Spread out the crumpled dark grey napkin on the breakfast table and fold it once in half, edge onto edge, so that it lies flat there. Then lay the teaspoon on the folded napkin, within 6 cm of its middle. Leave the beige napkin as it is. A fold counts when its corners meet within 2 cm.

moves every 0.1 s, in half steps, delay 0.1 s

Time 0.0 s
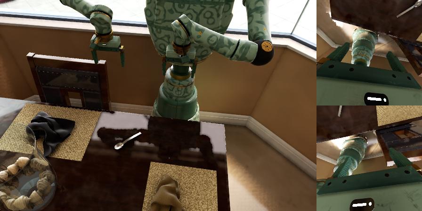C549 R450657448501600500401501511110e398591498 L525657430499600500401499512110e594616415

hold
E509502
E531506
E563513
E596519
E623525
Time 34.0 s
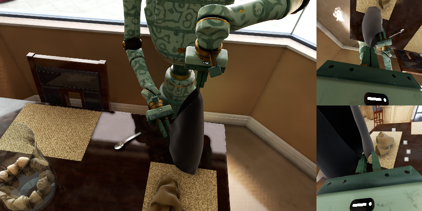C549 R516695377537524410408497462015e471658491 L535621376501600509401500515002e596564409

hold
hold
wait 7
R499492509
R497486516500500500485
hold
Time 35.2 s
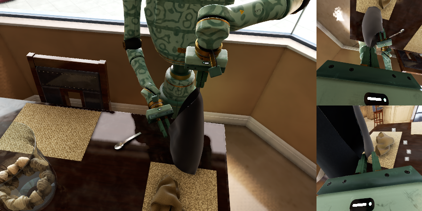C549 R516693379537524410408497462010e471659493 L535621376501600509401500515002e596564409

hold
hold
R499494503501498502500 L503496503500502500500
R491470518509490508500 L518484517501514504500
R484444535517482513500 L534470533503526508500
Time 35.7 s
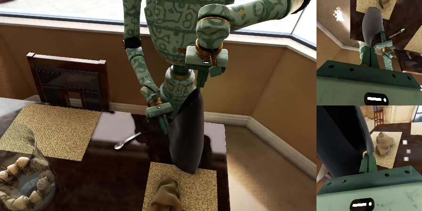C549 R515691380539528412409496459002e468659495 L537619378501600509402499519002e599563409

R482432542520478516500 L543464538503532508500
R481430542521476518500 L543464538503534508500
R480432541523476518500e438486491 L541466539503534508500
R480434541523476518500 L541472539504534507500
R483438544523476518500 L541480539505534509500
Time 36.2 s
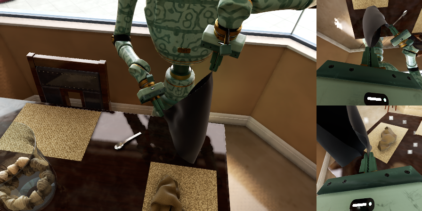C549 R509672392549551429421492439002e453655496 L548610388496599510413492548002e616561412

R484442546523476518500 L539486540505534509500
R484444546523476518500 L538492538504534507500
R484446546523476518500 L536496538503534508500
R484448548523476518500 L537500540503534509500
R486450547523474518500 L537504540505534509500
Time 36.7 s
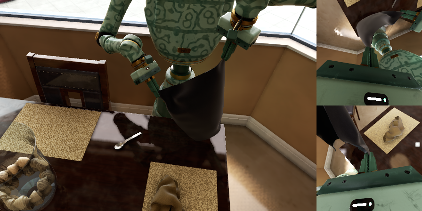C549 R504657405552572453437494422002e436647484 L559608398492599514433484573002e630564417

R488456546523474518500 L534512539504534507500e536530513
R488460546525476517500 L532518540503532508500
R488464546525476519500 L532524540503532508500
R489466548523476520500 L532528540503534508500
R491468547523476518500 L530534538503534509500
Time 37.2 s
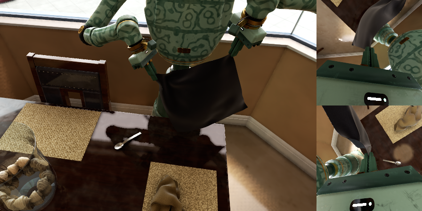C549 R501647418545587481457502410002e425631468 L568614409490598519461478589002e641573421

R490472546523476518500e485444448 L528538539505532509500
R492476545525476517500e492448450 L527544542504532507500
R495480546525476517500e497448453 L526550540503534508500
R496484546523478518500e500450456 L524556540503534509500
R496488546523478518500e505456458 L524560538503532509500
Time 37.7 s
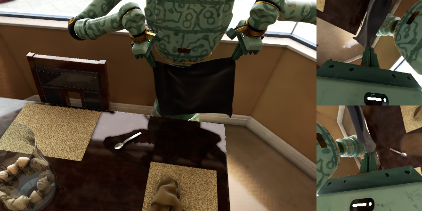C549 R499641430531595508475516404002e422617456 L575627420489596526492473596002e649584428

R497498541520480516500 L522564535501528508500
R496510533518482515500 L518566530500524506500
R494530521512488511500 L513568519501516504500
R494546508506492506500 L508568506499510503500
R494550489499496503500 L504562488494506502500
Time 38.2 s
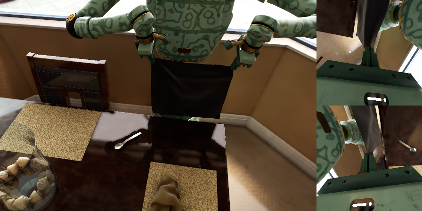C549 R498647437518595524486527405002e424615451 L579646426489595529513473595002e653596434

R493548473492498503500e511538520 L499552471490502501500
R490538457488500502500e513534514 L495538455488500502500
R492528450485500501500 L493526449486500503500
R495514466490500501500 L495514466488498502500
hold
